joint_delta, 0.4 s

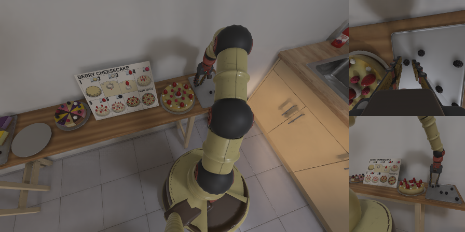R joints 37 31 31 73 13 41 -31, 598 -369 36, 14 8 -99, -25 -96 -11, 31. Torso joints 250. Base. Camera 37 153 865, 43 -24 -87, -49 -87 0

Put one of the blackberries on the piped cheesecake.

R499502502499501495499492 B500500500
